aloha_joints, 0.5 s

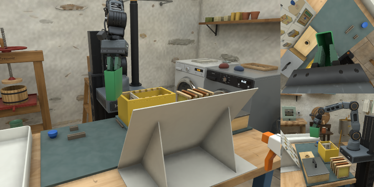R joints 17 3 104 -8 53 23, 485 -154 303, 29 -21 -93, -58 -81 0, 17. Torso joints 492. Base. Camera 1263 -392 441, -87 39 -29, 41 91 -1
[0.300, 0.060, 1.819, -0.146, 0.917, 0.393, 0.18, 0.492, 0.000, 0.000, 0.000]

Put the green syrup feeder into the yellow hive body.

[0.257, -0.184, 2.086, 0.007, 0.868, -0.024, 0.23, 0.492, 0.000, 0.000, 0.000]
